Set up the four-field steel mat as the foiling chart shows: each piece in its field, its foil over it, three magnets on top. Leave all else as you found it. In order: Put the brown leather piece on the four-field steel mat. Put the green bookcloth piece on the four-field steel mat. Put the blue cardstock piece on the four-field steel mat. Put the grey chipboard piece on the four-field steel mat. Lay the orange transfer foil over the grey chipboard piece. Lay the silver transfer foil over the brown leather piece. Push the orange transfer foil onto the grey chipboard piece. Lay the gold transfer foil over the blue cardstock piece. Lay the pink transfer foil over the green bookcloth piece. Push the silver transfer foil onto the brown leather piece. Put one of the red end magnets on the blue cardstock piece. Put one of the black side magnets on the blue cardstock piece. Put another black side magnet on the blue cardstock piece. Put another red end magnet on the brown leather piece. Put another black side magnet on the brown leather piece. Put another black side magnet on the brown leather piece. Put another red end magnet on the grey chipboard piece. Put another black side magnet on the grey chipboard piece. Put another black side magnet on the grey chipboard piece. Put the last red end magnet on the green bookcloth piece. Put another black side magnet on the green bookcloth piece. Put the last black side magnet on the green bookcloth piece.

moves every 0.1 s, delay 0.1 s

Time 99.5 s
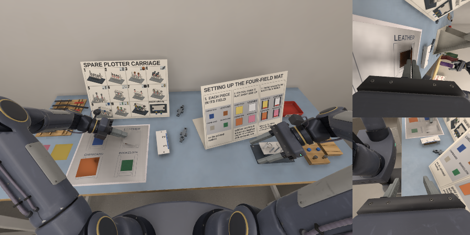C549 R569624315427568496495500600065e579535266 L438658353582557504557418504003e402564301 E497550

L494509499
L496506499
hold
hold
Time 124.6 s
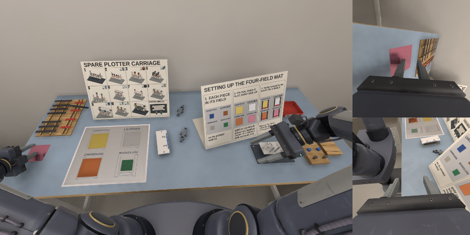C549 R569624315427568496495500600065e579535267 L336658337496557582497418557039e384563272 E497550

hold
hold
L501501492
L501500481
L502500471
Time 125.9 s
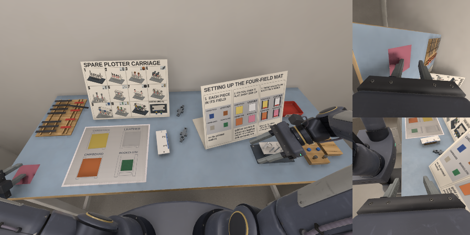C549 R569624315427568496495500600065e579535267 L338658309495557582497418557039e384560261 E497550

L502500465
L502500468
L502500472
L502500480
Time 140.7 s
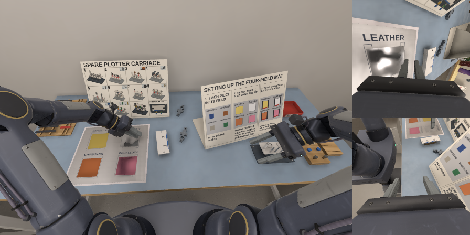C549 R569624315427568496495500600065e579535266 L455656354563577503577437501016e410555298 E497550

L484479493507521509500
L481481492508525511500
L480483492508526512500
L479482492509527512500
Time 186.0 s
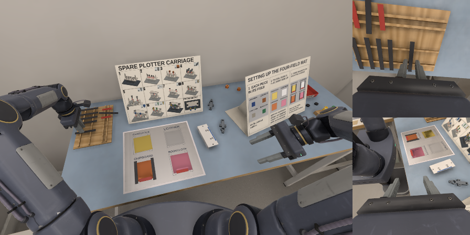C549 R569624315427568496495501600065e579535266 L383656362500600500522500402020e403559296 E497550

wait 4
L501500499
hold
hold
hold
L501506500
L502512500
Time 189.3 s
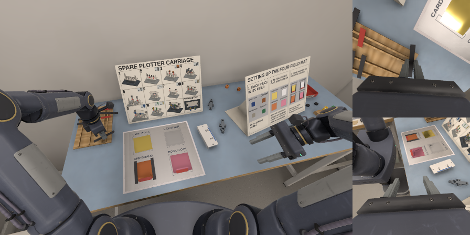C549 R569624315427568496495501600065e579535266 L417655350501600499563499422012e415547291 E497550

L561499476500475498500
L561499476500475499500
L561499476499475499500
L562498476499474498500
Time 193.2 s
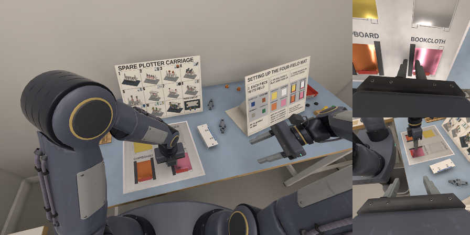C549 R569624315427568496495501600065e579535267 L495664321506600501597494522020e462539288 E497550

L496482501500501500500
L486477506500506500500
L471480514500512500500
L457488521500517501500
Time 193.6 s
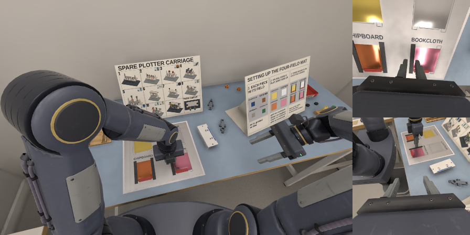C549 R569624315427568496495501600065e579535267 L492658322506600501598494519020e458537285 E497550

L447493527501521501500
L441495529501524501500
L439495530501525501500
L440495530501525501500
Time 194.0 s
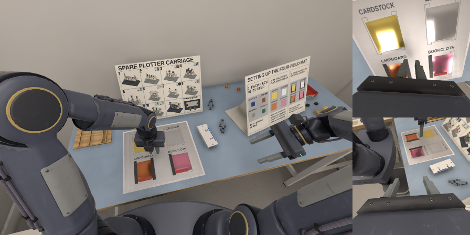C549 R569624315427568496495501600065e579535267 L469654334505600500599495486020e438538288 E497550

L441495530501525501500
L440496530501525502500
L441496529501525502500
L440495531501526502500
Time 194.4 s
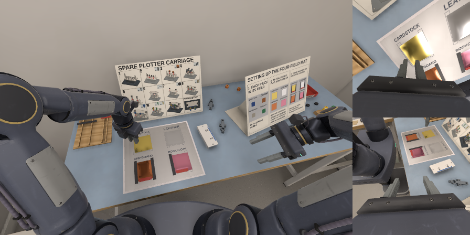C549 R569624315427568496495501600065e579535266 L445653347504600499588496452020e427542291 E497550

L442495533501526501500
L447496538501525501500
L452497544501525501500
L458497551501526502500
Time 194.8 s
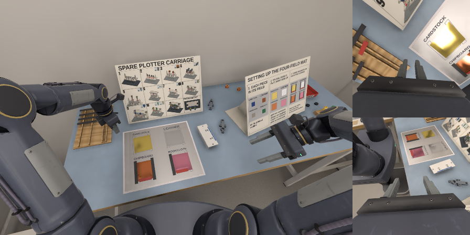C549 R569624315427568496495501600065e579535266 L425651359503600499569497427020e420548295 E497550

L464497555501525501500
L469498555501524501500
L471499553501523501500
L477504542502518501500
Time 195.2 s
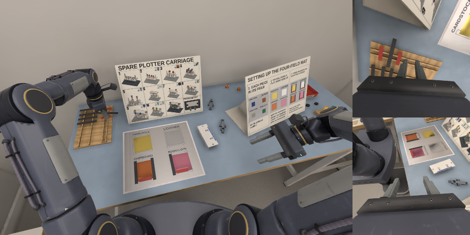C549 R569624315427568496495501600065e579535266 L409650381502600499539498408020e415563309 E497550

L487512525502510501500
L495514510501504501500
L499509503501502501500
L499502501
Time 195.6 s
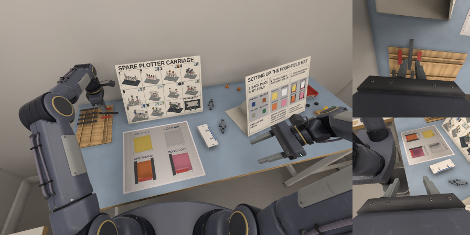C549 R569624315427568496495501600065e579535266 L402655393500600499522499402020e415577318 E497550

hold
hold
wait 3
L501499499
hold
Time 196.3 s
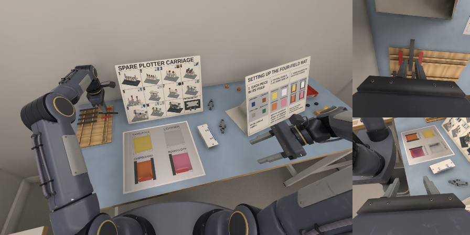C549 R569624315427568496495501600065e579535266 L402655394500600500521500402020e415577318 E497550

hold
hold
L501507499
L502514500500499500500
L501516500
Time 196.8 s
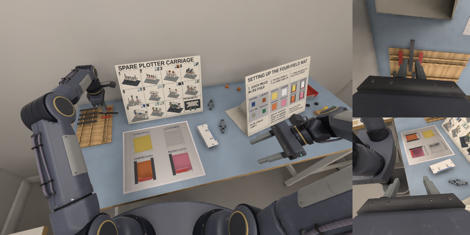C549 R569624315427568496495501600065e579535266 L403657394500600500522500402020e415578319 E497550

L500511500
L500505499
L500502499
hold
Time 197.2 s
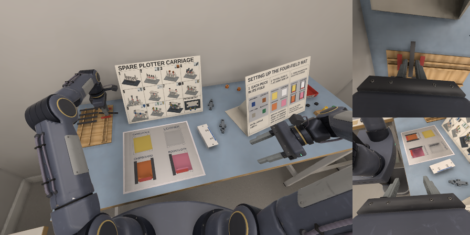C549 R569624315427568496495501600065e579535266 L403661394500600500522500403020e415579320 E497550

L500500499
hold
hold
L500499499500500500489
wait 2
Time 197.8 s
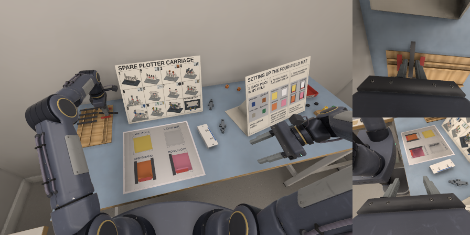C549 R569624315427568496495501600065e579535266 L403661394500600500522500403020e415580320 E497550

hold
L500497499
L500489498
L501480495500499500500
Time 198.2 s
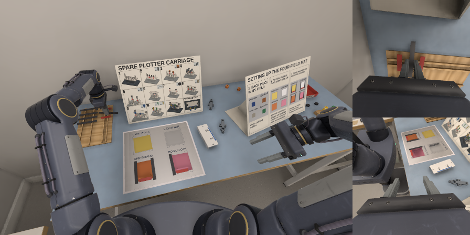C549 R569624315427568496495501600065e579535266 L403661394500600500522500403012e415580320 E497550

L504480484501496499500
L506485470502493499500
L510492454502489499500
L516497445502485499500
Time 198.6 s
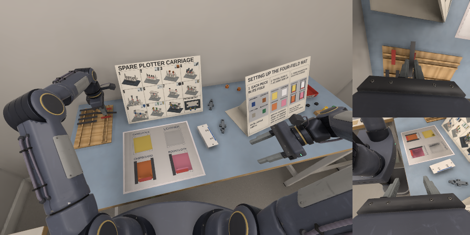C549 R569624315427568496495501600065e579535266 L405654383500600502531502405012e413565310 E497550

L528499443503482498500
L539499448503480498500
L549499458503480498500
L556500467503479498500
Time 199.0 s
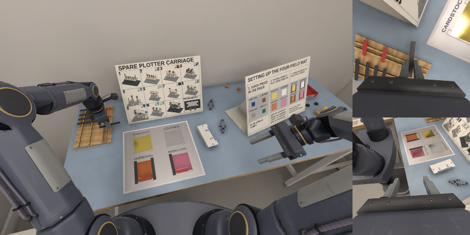C549 R569624315427568496495501600065e579535266 L417654365501600507553505415012e415552298 E497550

L560500472503479498500
L560499474503479499500
L559499475503479499500
L559499475504478498500
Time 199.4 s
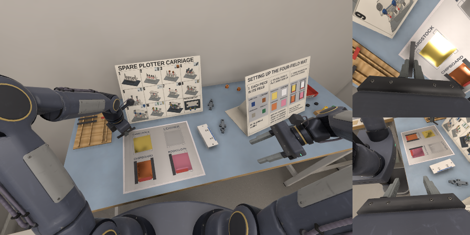C549 R569624315427568496495501600065e579535266 L444654352500599513578508438012e429541290 E497550

L560500474504478498500
L559499474504478498500e544489491
L558499474503479498500
L559499474504479498500
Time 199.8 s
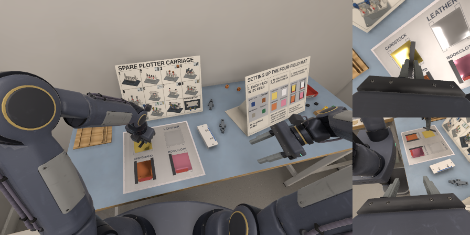C549 R569624315427568496495501600065e579535267 L469654342497598518593509465012e446537286 E497550

L558500475504479498500
L560499474504478498500
L559499474503478498500
L558499474503479498500
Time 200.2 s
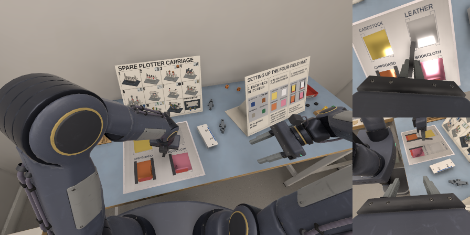C549 R569624315427568496495501600065e579535267 L493654332493597522600508495012e467536279 E497550

L555501476504480498500
L547504479504483498500
L531510485502488499500
L516515492501494499500
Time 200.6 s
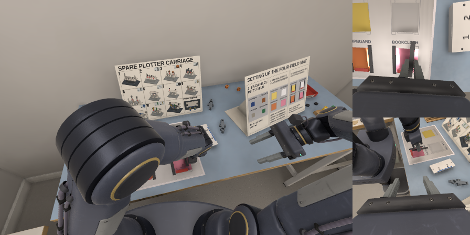C549 R569624316427568496495501600065e578535267 L512656324489596524598507520012e484540271 E497550

L504512497500498499500
L501505498
hold
L499500499
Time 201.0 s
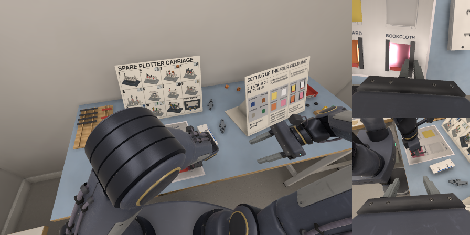C549 R569624315427568496495501600065e579535267 L514659323489596524597506522012e487542271 E497550

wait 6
L498500499
hold
hold
hold
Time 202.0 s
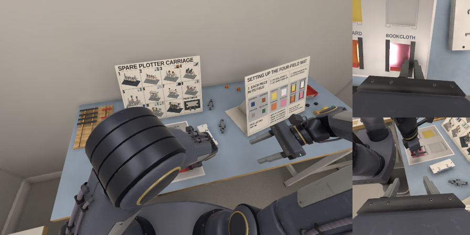C549 R569624315427568496495501600065e579535267 L514659323489596524597506522012e487542271 E497550

L499504500
L499508500
L499509500
L499507499
L499504499
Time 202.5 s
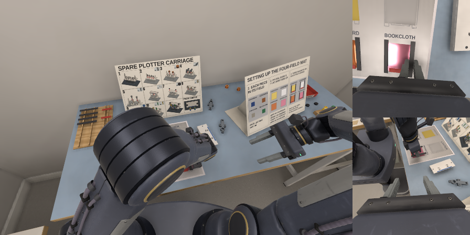C549 R569624315427568496495501600065e579535267 L513662323489596524597506522012e490544273 E497550

hold
hold
L499500499500500500514
L499500499500500500508
hold
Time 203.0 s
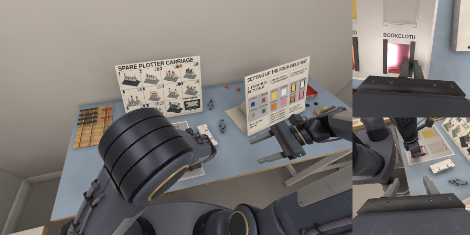C549 R569624315427568496495501600065e579535267 L513663323489596524597506522013e490544273 E497550

hold
hold
hold
L499497500
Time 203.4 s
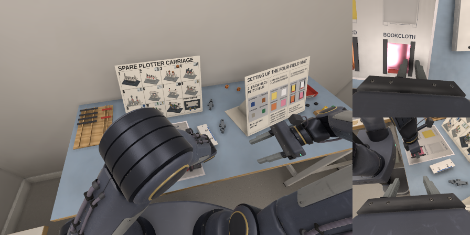C549 R569624315427568496495501600065e579535267 L513663323489596524597506522020e490544273 E497550

L497488500
L493479502500502500500
L480480508500508500500
L466486515500513500500
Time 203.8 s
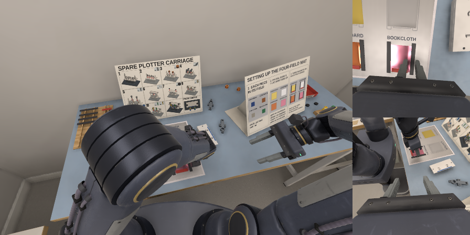C549 R569624316427568496495501600065e578535267 L510657325490596524598506517020e483540273 E497550

L453491522499518500500
L446494526499522500500
L442496527499523500500
L442497526499523499500
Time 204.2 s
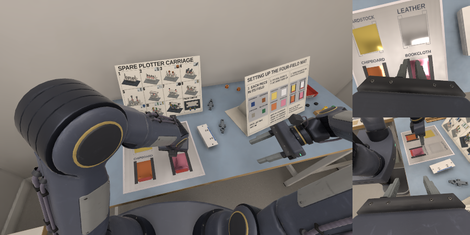C549 R569624315427568496495501600065e579535267 L490654335497597525599506488020e463536281 E497550

L441497526499523500500
L442497526499523500500
L441496527499524500500
L441496526499523500500
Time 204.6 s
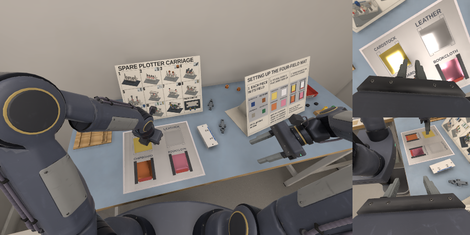C549 R569624315427568496495501600065e579535267 L466653346506597522590504457020e438538287 E497550

L440497526499523500500
L440497526499524500500
L442497526499524500500
L442497525500523500500
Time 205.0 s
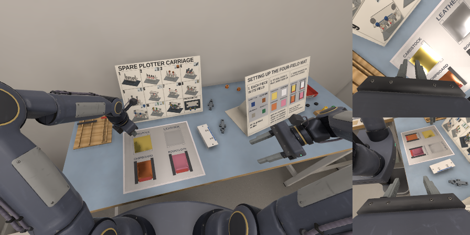C549 R569624315427568496495501600065e579535267 L442652357513598517570503429020e419544289 E497550

L443497525499523499500
L443497527499523500500
L447497534499523500500
L452497540500523500500
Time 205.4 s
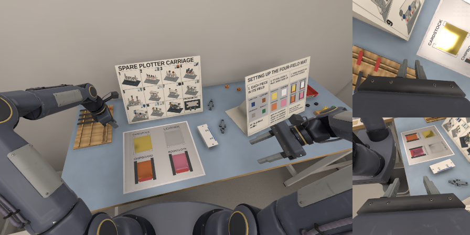C549 R569624315427568496495501600065e579535267 L422651367518598511548501412020e410551293 E497550

L461499543500521500500
L470501541500517500500
L481508529500511500500
L490514514500506501500
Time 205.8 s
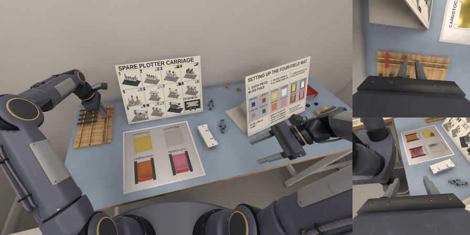C549 R569624315427568496495501600065e579535266 L406652385522597504521499402020e404571308 E497550

L496511504
L499505501
hold
hold
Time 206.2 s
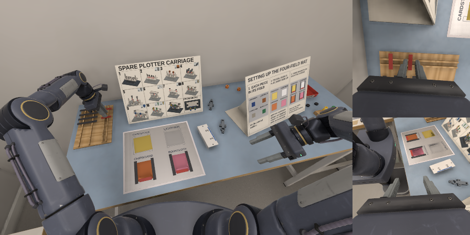C549 R569624315427568496495501600065e579535266 L405656386521598504519500402020e404574310 E497550

L500499500
hold
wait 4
L501499499
hold
